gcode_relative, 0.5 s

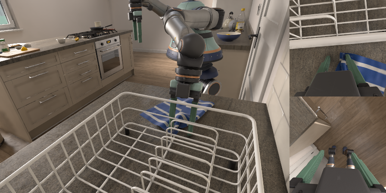R 404 73 1093, 0 0 -100, 0 -100 0, 80. L 452 663 926, 21 22 -95, 71 -70 -1, 44. Camera 650 995 1236, -24 -85 -47, -95 30 -5

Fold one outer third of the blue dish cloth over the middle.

T2 G91 G1 X-20.4 Y14.3 Z0.4
